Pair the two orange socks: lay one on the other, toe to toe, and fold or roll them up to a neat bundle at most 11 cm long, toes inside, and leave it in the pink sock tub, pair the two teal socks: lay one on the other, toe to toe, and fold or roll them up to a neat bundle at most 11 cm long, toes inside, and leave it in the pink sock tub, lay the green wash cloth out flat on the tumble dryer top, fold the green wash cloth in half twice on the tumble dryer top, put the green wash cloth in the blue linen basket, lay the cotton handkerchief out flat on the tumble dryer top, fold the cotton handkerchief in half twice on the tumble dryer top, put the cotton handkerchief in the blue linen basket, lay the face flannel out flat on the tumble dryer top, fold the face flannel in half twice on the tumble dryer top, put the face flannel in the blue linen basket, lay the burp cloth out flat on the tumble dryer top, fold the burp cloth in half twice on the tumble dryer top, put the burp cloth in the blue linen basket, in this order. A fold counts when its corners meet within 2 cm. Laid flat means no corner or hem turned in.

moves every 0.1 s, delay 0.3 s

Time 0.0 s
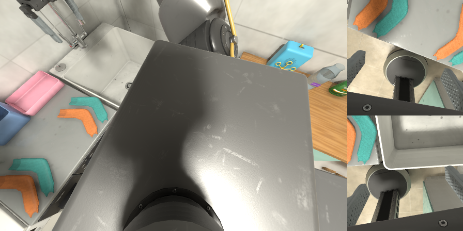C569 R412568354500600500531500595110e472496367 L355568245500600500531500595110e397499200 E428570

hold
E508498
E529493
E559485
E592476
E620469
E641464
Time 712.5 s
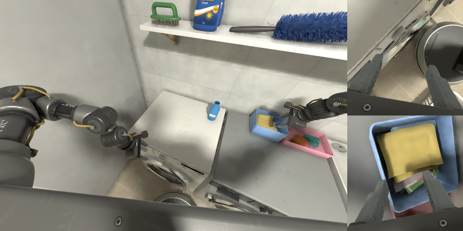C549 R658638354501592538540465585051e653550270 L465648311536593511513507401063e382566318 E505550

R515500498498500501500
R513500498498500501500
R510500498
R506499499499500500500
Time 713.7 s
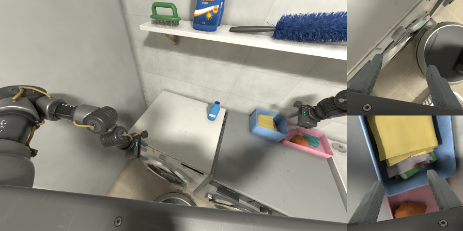C549 R669638353498594533540470587063e651550274 L465648311536593511513507401063e382566318 E505550

R499499497
R499498493499501500509
R498496487498501500500
R497494482498500499517
R496493477498500499500
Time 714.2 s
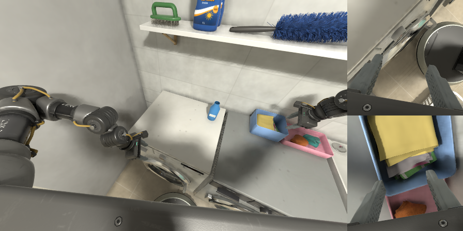C549 R669638352498594533540471587060e651550274 L465648311536593511513507401063e382566318 E505550

R495493473497501499508
R495495472497501499500e507493479
R495497472497500499504
R495498472497500500500
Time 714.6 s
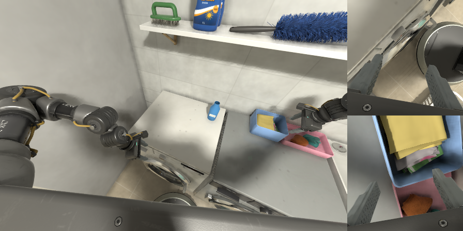C550 R668635345500595530541472587077e654548267 L465648311536593511513507401063e382566317 E505550

R495499471496500500504
R495500471496500500500
R495500471496501499504
R495500471497501499500
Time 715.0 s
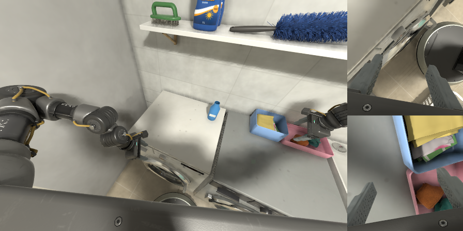C549 R666634333501596526541475588088e657546257 L465647311536593511513507401063e382565318 E505550

R495500473497500500503
R495500475497500500500
R496500478497500500500
R497500484
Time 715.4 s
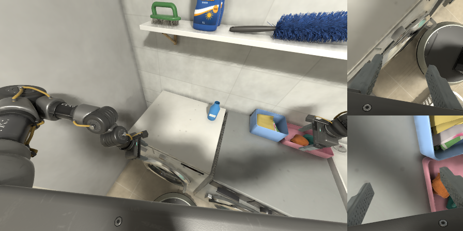C549 R664634321502598522542479588096e660547248 L465647311536593511513507401063e382565318 E505550

R498500490
hold
hold
R500500500
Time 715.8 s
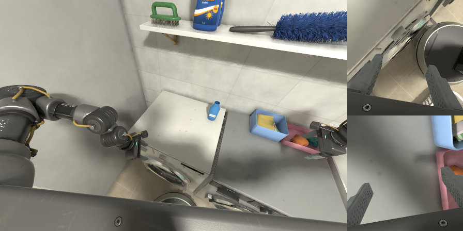C549 R662634312503598518542482589099e661549241 L465647311536593511513507401063e382565318 E505550

hold
hold
hold
hold
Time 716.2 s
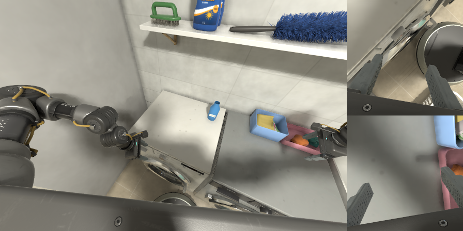C549 R662634311502598518542482589099e661549240 L465647311536593511513507401063e382565318 E505550

hold
hold
hold
hold
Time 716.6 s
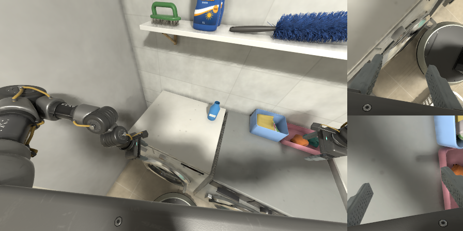C549 R662634311502598518542483589099e661549240 L465647311536593511513507401063e382565318 E505550

hold
hold
hold
hold
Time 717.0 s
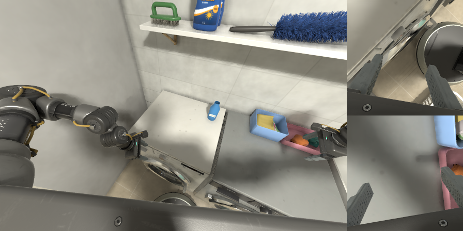C549 R662634311502598518542483589099e661549240 L465647311536593511513507401063e382565318 E505550

done
